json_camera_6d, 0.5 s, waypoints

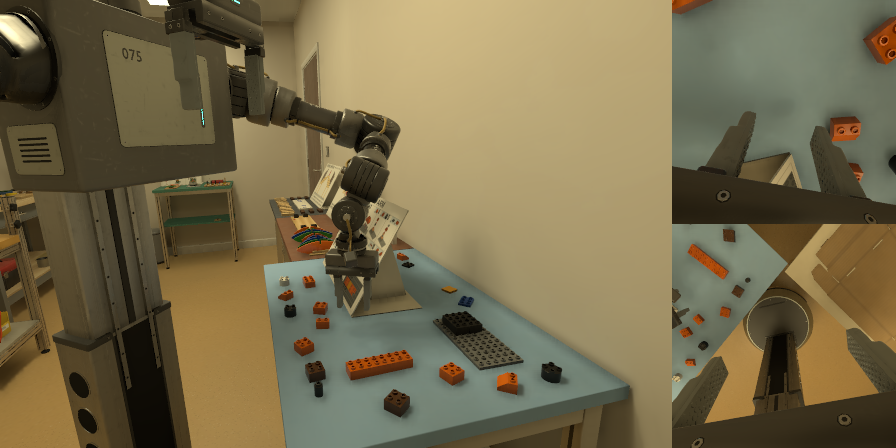R -132 -148 437, 3 97 23, -38 23 -90, 110. L 40 179 813, 4 97 22, -96 -3 29, 52. Camera 439, -3 -97 -23
{"right": {"position": [-0.132, -0.148, 0.437], "rotation": [0.925, 0.057, -0.375, -0.378, 0.226, -0.898], "gripper": 0.110}, "left": {"position": [0.040, 0.179, 0.813], "rotation": [-0.290, 0.227, -0.930, -0.956, -0.027, 0.292], "gripper": 0.052}}

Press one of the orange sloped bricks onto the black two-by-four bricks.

{"right": {"position": [-0.132, -0.148, 0.437], "rotation": [0.925, 0.056, -0.375, -0.378, 0.226, -0.898], "gripper": 0.110}, "left": {"position": [-0.038, 0.164, 0.856], "rotation": [0.035, 0.229, -0.973, -0.999, 0.045, -0.026], "gripper": 0.052}}
